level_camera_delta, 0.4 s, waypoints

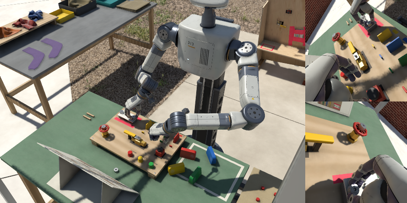R -137 1087 1134, -1 100 1, -96 0 -27, 14, tips 14 31 124, 23 59 125, 6 62 125, -10 43 56, -22 42 51. L 7 1021 898, -1 100 0, 82 1 -57, 41, tips 15 -19 124, 24 -75 126, 7 -74 125, -10 -40 66, -22 -39 60. Base. Camera 2013, -2 65 76, 100 3 0

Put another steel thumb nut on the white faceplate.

R501501501500500500505t499497500i500503500m500503500r500499500l501499501 L500501500500502500501t500499500i500500500m500500500r500500500l500500500 B500500500
